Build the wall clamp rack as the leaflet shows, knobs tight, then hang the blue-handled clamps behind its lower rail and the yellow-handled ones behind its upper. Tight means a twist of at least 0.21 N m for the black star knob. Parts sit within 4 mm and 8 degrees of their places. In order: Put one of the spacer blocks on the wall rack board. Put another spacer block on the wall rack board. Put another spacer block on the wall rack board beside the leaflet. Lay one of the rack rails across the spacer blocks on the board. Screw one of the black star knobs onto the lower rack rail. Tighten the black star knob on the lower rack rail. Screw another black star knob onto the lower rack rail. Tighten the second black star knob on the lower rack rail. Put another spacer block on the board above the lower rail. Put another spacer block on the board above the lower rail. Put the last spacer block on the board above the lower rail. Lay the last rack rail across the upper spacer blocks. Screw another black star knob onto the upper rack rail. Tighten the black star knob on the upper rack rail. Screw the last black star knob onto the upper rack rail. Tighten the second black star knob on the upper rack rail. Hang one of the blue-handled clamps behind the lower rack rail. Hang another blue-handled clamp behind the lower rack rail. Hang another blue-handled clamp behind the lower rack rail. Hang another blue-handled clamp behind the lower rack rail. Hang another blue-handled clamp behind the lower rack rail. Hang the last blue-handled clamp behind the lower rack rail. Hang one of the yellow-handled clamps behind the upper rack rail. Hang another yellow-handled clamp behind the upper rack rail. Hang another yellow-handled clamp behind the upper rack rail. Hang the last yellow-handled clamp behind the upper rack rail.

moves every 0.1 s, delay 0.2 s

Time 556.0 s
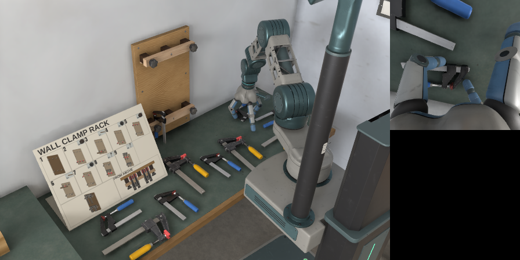C538 R558776633498600506402499478064t500458658i624500638m500541657r376500638e569654586

hold
R500501500
R500501500
hold
R500502500
hold
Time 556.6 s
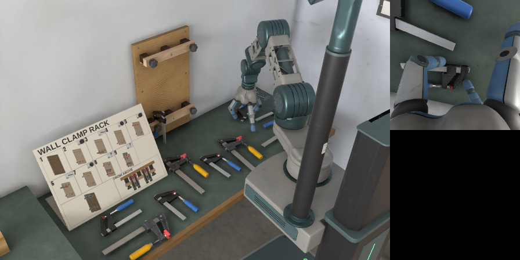C538 R558776633498600506402499479063t500459657i624500638m500541657r376500638e569654586

R500500500
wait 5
Rt500505500m500495500
hold
Rt500505500m500495500
Rt500505500m500501500
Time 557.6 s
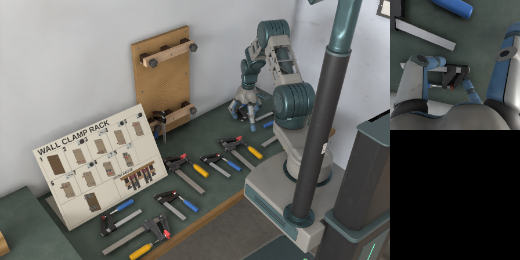C538 R558776633498600506402499478058t500462658i624500638m500539658r376500638e569654586

Rt500505500m500501500
Rt500505499m500492498r500500501
Rt500511495i497500503m500477492r503500503
Rt500519492i493500506m500465485r507500506
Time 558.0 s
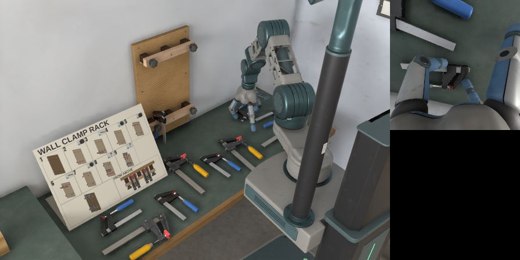C538 R558776633498600506402499478055t500465658i624500638m500539658r376500638e569654586

Rt500520491i493500506m500465484
Rt500521491i493500506m500466484r507500505
Ri493500505r507500505
Ri493500505r507500505
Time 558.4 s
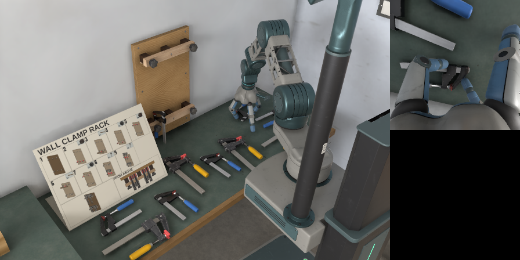C538 R558776633498600506402499478050t500466657i618500643m500535657r382500643e569654586

Ri493500505r507500505
Ri493500505r507500505
Ri493500505r507500504
Ri496500503r507500504
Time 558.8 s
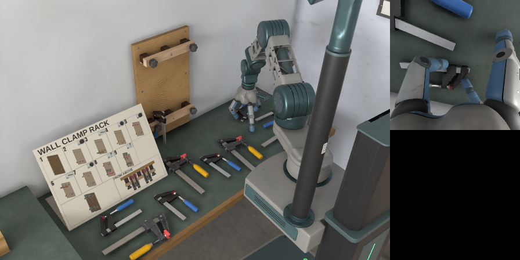C538 R558776633498600506402499478050t500466657i610500649m500535657r390500649e569654586

Ri499500500r508500504
Ri503500498r508500504
hold
R500499500
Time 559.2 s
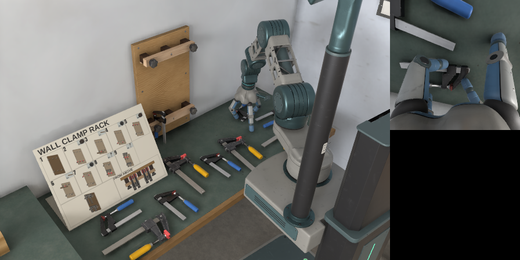C538 R558776633498600506402499478050t500466657i606500652m500535657r398500654e569654586

R500497500
R500495499
R499492499
R498488498
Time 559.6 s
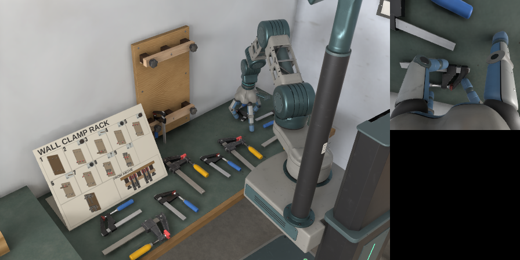C538 R558776633498600506402499478050t500466657i608500651m500535657r403500656e569653585

R497484495
R495482493
R493482492
R492485492
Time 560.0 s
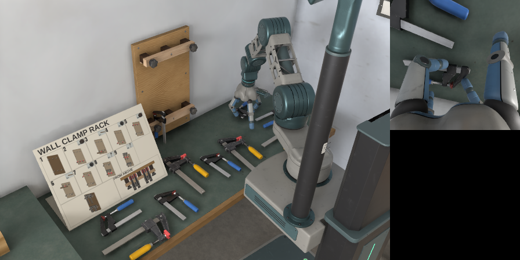C538 R557769631498600506402499478050t500466657i608500651m500535657r403500656e569649582

R494489493
R496492495
hold
hold
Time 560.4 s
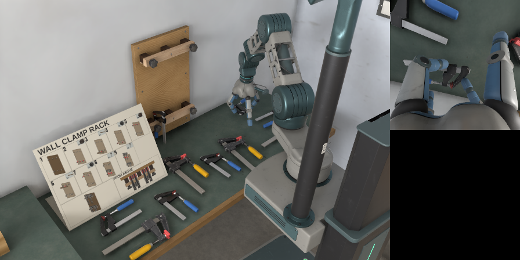C538 R554765628498600506402499478050t500466657i608500651m500535657r403500656e568645578

hold
Rt500519493i505500497r501500499
Rr507500502
Rr513500505
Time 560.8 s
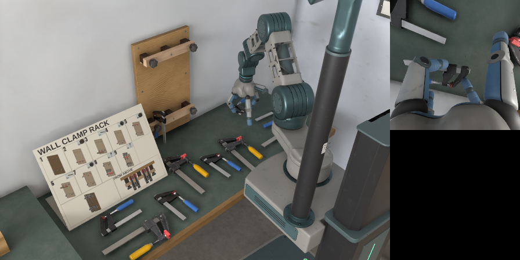C538 R554764628498600506402499478050t500466657i609500651m500535657r403500656e568645578

Ri504500497r514500505
Ri504500497r514500504
Ri504500496r514500504
Ri504500496r514500503
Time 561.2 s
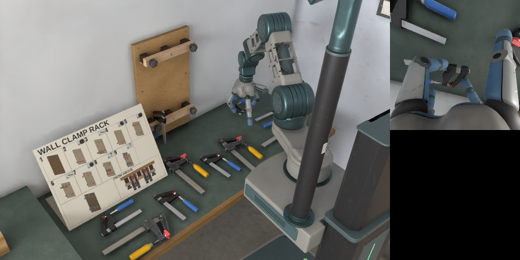C538 R554764628498600506402499478050t500466657i614500646m500535657r417500660e568645578

Ri504500496r514500502
Ri506500494r514500502
hold
hold
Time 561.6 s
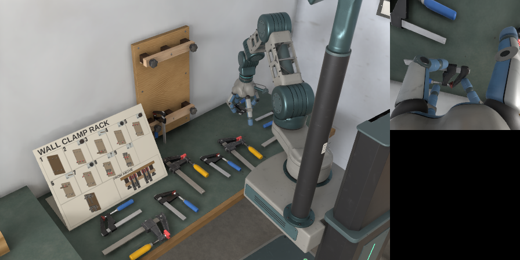C538 R554764628498600506402499478050t500466657i618500643m500535657r431500663e568645578

Ri504500497r502500499
Rr514500500
Rr514500500
Ri501500499r514500500
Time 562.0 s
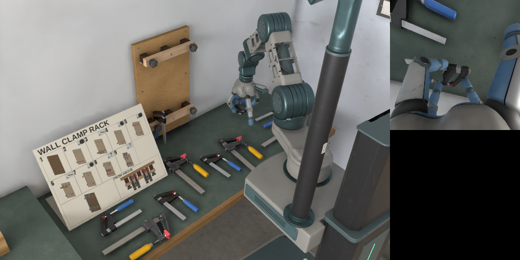C538 R554764628498600506402499478050t500466657i624500638m500535657r439500664e568645578

Rr514500499
Rr514500499
Rr513500499
Rr512500499
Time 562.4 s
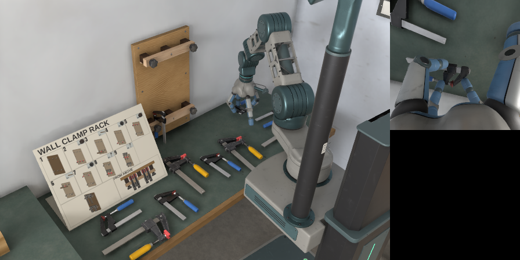C538 R554764628498600506402499478050t500466657i625500637m500535657r448500664e568645578

hold
hold
hold
Rr514500498
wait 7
R500492500500501501500
R499484501499501502500
R499476502498502503500
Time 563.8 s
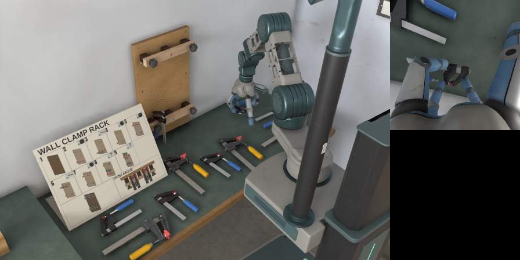C538 R554763628497600506402499479050t500466657i625500636m500535657r449500664e568644578

R498471502497502505500
R497469499495503507500
R495469494494503509500
R491473488494503509500
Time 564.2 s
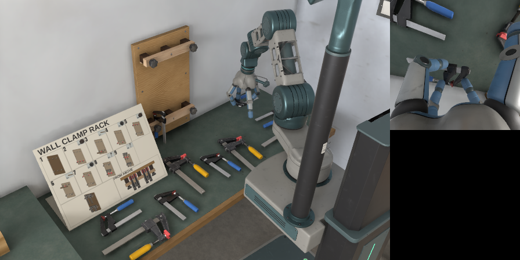C538 R553752628490600501402491483050t500466657i625500636m500535657r449500664e572640574

R488477482494504508500
R485481479494504508500
R484483478495503508500
R484486477496502507500
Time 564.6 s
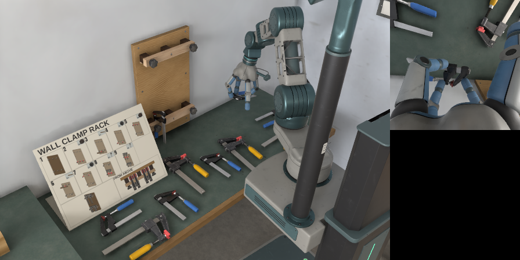C538 R547741622478597494403478489050t500466657i625500636m500535657r449500664e576635570

R482487476496502506500
R482488476495502506500
R482488476495502506500
R482489476496502506500
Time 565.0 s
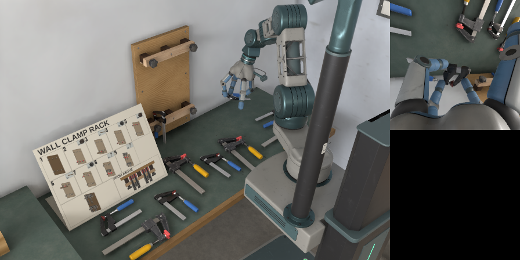C538 R540736611469594489405468494050t500466657i625500636m500535657r449500664e576632564

R481490476496502506500
R481490477496502506500
R482490477496502506500
R481489477496503506500
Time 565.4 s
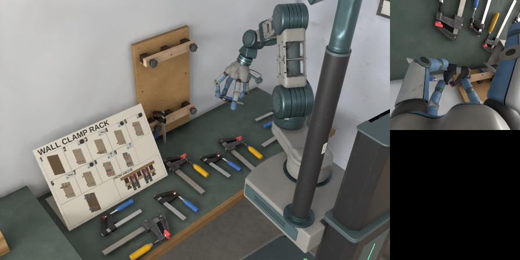C538 R531731601461591485408460499050t500466657i625500636m500535657r449500664e576629559

R480489477496503506500
R479489478496502506500
R479489479495502507500
R479488481495503508500
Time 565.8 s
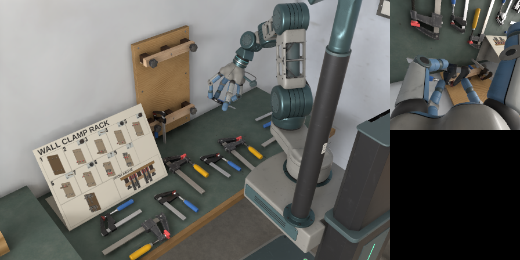C538 R522727591452586482412453506050t500466657i625500636m500535657r449500664e574627554

R479487483495503509500
R480487486494503509500
R481487489493504510500
R481487492493504511500
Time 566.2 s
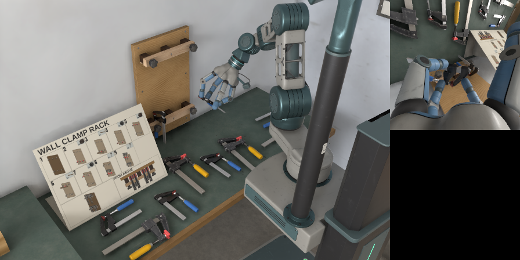C538 R513721584442578478419443514050t500466657i625500636m500535657r449500664e574627553

R481486493493504511500
R481486495493504510500
R480487497493504510500
R479488498493505511500
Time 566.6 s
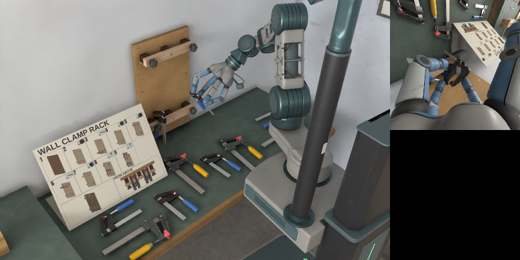C538 R504715581429566474429434525050t500466657i625500636m500535657r449500664e573628556

R479489499493505511500
R478490499493504510500
R477492499494504510500
R476494499494504510500
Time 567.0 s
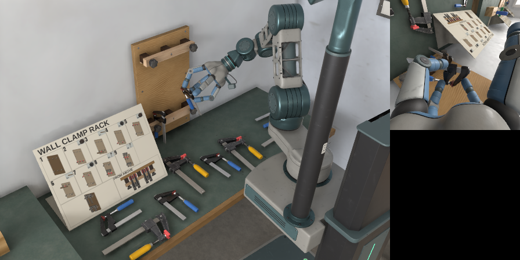C538 R493710580418550473443427538050t500466657i625500636m500535657r449500664e571631561

R475496499494504510500
R473500499494504510500
R472503500495504508500
R476504501497503505500
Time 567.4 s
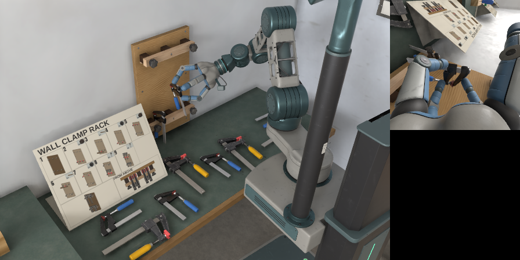C538 R481709580410535475457423547050t500466657i625500636m500535657r449500664e566636567

R482503501498502503500
R491502500499501502500
hold
hold
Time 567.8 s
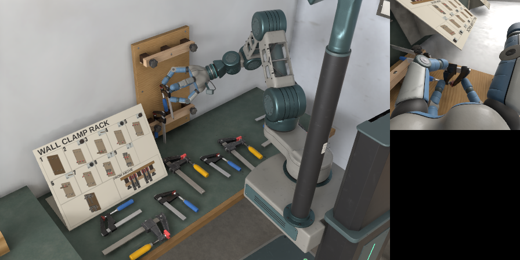C538 R475710581408531476461423550050t500466657i625500636m500535657r449500664e561640571

hold
hold
R499500500
R497500500
R495501501
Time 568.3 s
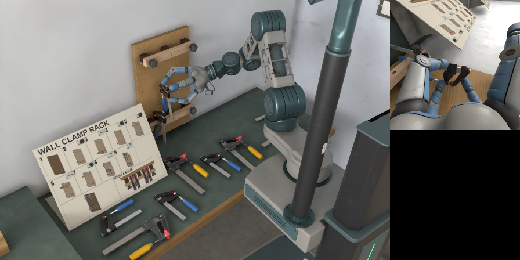C538 R475710581408531476461423550050t500466657i625500636m500535657r449500664e561640571

R496503500
R497504500
R497504500
R498504500
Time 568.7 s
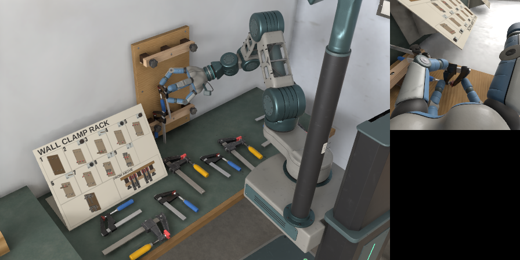C538 R473711581408531476461423550050t500466657i625500636m500535657r449500664e559641571

R499505499
R500505500
R500506500
R501506500
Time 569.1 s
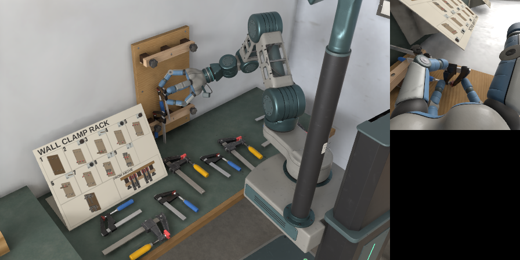C538 R472713581408531476461423550050t500466657i625500636m500535657r449500664e558642573

R501505500
R501505500
R500505501
R501505501
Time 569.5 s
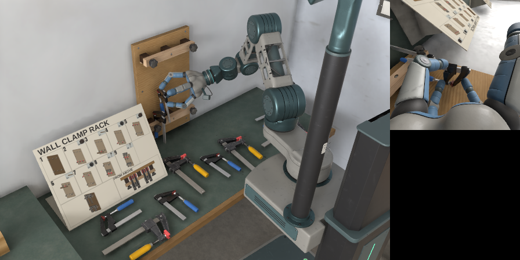C538 R473716581408531476461423550050t500466657i625500636m500535657r449500664e558644574

R501505500
R501505500
R501505501
R501505501
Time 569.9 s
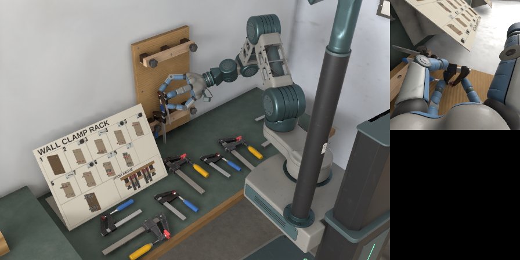C538 R473718581408531476461423550050t500466657i625500636m500535657r449500664e558646576

R501505501
R501505501
R501505500
R501506500
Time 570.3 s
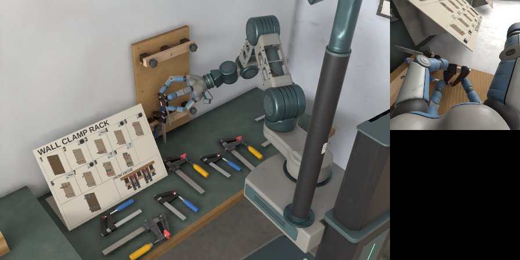C538 R473721582408531476461423550050t500466657i625500636m500535657r449500664e558647577

R501506500
R501505501
R501505501
R501505501
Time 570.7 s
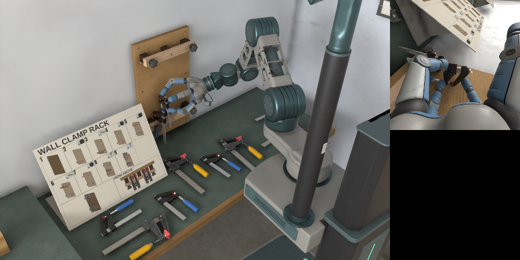C538 R473723582408531476461423550050t500466657i625500636m500535657r449500664e558649579

R501505501
R501505501
R501505501
R501504501
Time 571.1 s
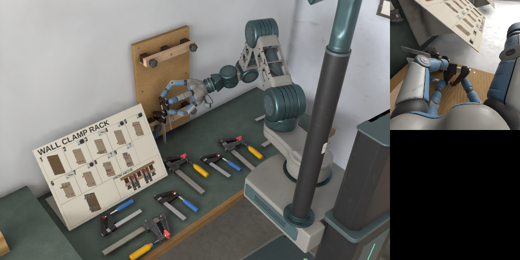C538 R474726582408531476461423550050t500466657i625500636m500535657r449500664e558651580

hold
R501500500
hold
hold
hold
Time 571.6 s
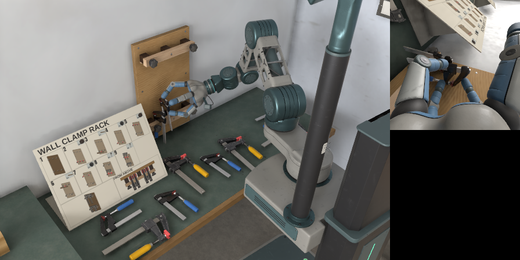C538 R474727582408531476461423550050t500466657i625500636m500535657r449500664e558652581

R501500501
R503501501
R504500502
R503500502
R503499503
R504499503
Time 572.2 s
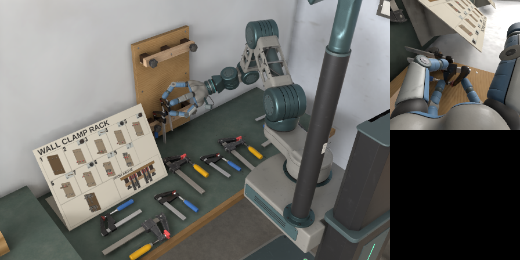C538 R475727583408530476461423550050t500466657i625500636m500535657r450500664e558653581

R504500503
R503500502
R502500502
R503499503
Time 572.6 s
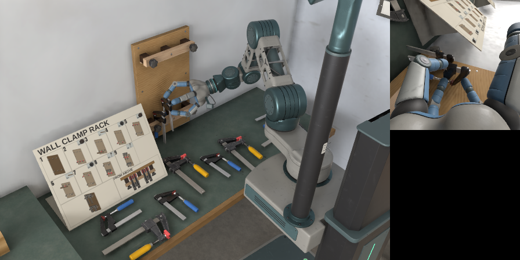C538 R476727584408531476461423550050t500466657i625500636m500535657r462500663e560653582

R503499503
R503499502
hold
hold
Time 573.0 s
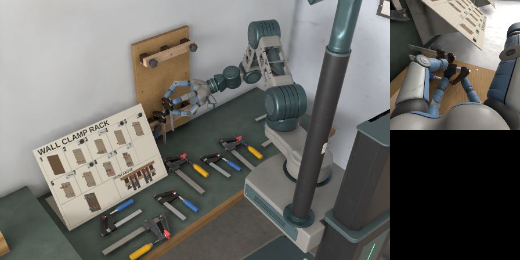C538 R477727585408531476461423550050t500465657i625500636m500534657r463500663e561653582

R500500500
hold
Rr509500497
hold
Rr509500497
Rr507500497
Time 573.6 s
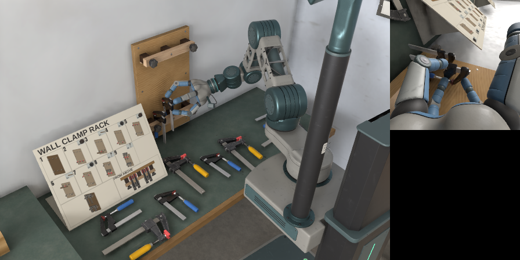C538 R477727585408531476461423550050t500465657i625500636m500534657r466500661e561653582

hold
hold
hold
hold
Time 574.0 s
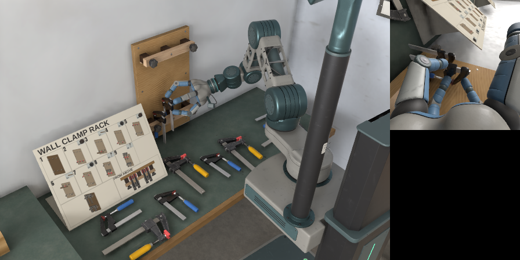C538 R477727585408531476461423550050t500465657i625500636m500534657r475500658e561653582

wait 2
R501499502
R501499504
R502499505
R503499504
hold
R500500501
